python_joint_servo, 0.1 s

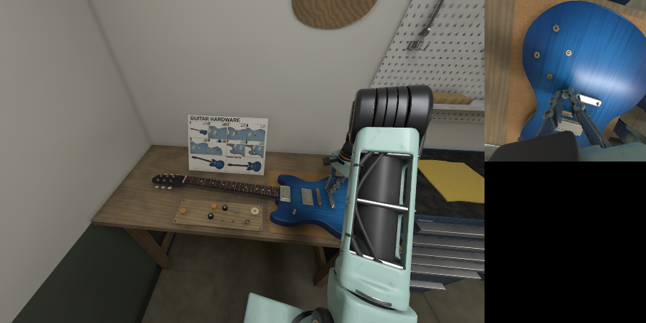R joints -3 44 -20 87 17 52 29, 581 -101 86, 0 0 -100, -79 -62 0, 14. Torso joints 424. Base. Head 15 42. Camera 1 157 687, 72 19 -67, 26 -97 0
arm.servo_j([-0.049, 0.769, -0.344, 1.516, 0.304, 0.913, 0.515])
arm.gripper.move(0.014)
torso.move(0.424)
base.move(0.000, 0.000, 0.000)
head.move(0.262, 0.733)

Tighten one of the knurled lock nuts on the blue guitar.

arm.servo_j([-0.051, 0.769, -0.346, 1.514, 0.306, 0.916, 0.522])
arm.gripper.move(0.029)
